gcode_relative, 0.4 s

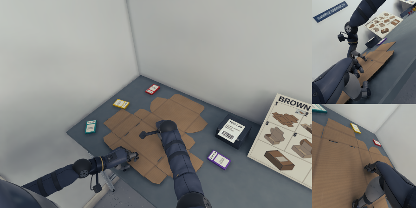R 604 29 865, 3 1 -100, 77 63 3, 96, tips 16 -10 122, 21 106 124, 4 106 125, -13 107 122, -28 104 102. L 424 82 867, 43 -29 -86, -71 47 -52, 15, tips 17 -25 107, 17 -67 108, 7 -44 74, -10 -40 66, -22 -39 59. Base. Camera 112 -276 1655, 61 39 -69, 47 -88 -9

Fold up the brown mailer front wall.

T1 G91 G1 X0.0 Y0.0 Z0.0 A0.0 B0.0 C0.0 S86.1
T2 G91 G1 X21.2 Y-5.5 Z34.3 A0.1 B-0.1 C0.0 S0.4
